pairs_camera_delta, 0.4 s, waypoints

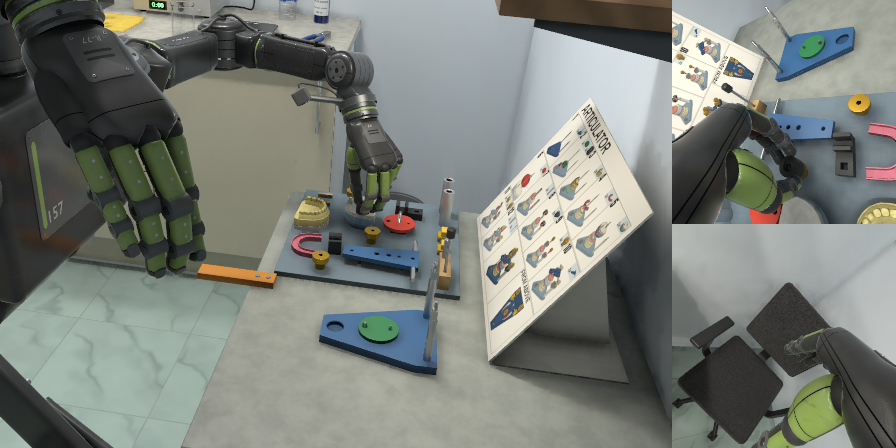R -146 -5 525, -7 87 49, 73 38 -57, 96, tips 15 -12 123, 21 106 124, 4 106 125, -13 107 122, -28 104 102. L 47 -37 1203, -8 86 50, -50 -46 73, 18, tips 15 -30 124, 23 -64 125, 6 -63 125, -10 -43 56, -22 -42 51. Base. Camera 645, 7 -87 -49

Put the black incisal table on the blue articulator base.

R: position x=+0 y=+1 z=+0 rotation rx=+0.1 ry=+0.0 rz=+0.0 thumb thumb_x=+0 thumb_y=+0 thumb_z=+0 | L: position x=-19 y=+62 z=-80 rotation rx=-0.4 ry=+2.2 rz=+1.3 grip=-15 thumb thumb_x=+1 thumb_y=-5 thumb_z=-1 index index_x=-1 index_y=+4 index_z=-1 middle middle_x=+0 middle_y=+2 middle_z=+0 ring ring_x=+0 ring_y=+0 ring_z=+0 little little_x=+1 little_y=+1 little_z=+1 | base forward=+0 left=+0 turn_left=+0.0
